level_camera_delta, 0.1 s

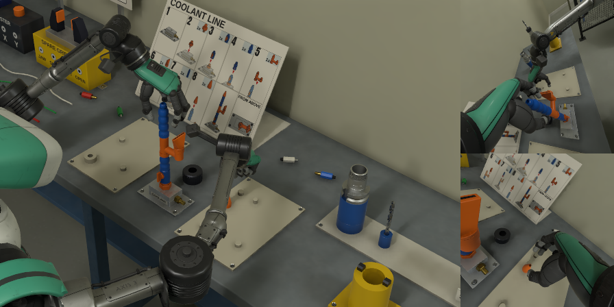R 29 1159 1378, -19 98 9, 41 0 91, 40, tips 15 19 124, 24 75 125, 6 74 125, -10 40 66, -22 39 59. L -121 1008 1406, 2 100 -2, -97 3 26, 43, tips 15 -18 125, 24 -76 126, 6 -75 125, -10 -40 66, -21 -39 59. Camera 1249, 2 62 79, 100 -3 0

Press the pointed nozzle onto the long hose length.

R500499500500500500499t500500500i500500500m500500500r500500500l500500500 L501491500t500500499i500500500m500500500r500500500l500501500
